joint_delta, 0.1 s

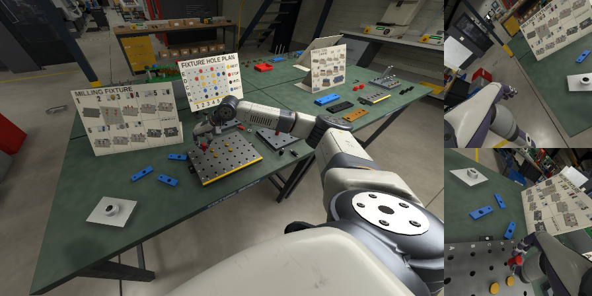R joints 65 52 -68 100 79 -58 -6, 571 -181 941, 0 0 -100, 64 77 0, 13, tips 15 33 124, 24 60 125, 7 62 125, -10 42 56, -22 42 51. L joints -9 75 46 119 80 -94 18, 413 465 1136, 0 0 -100, -100 0 0, 96, tips 15 12 123, 21 -106 124, 4 -106 125, -13 -107 122, -28 -104 102. Torso joints 706. Base. Head -28 47. Camera 122 -37 1417, 61 -32 -73, -47 -88 0

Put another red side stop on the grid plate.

R494499499497496508497487t501508497i499497499m500495498r500499501l501499501 L500499500499500500499500 B500500500
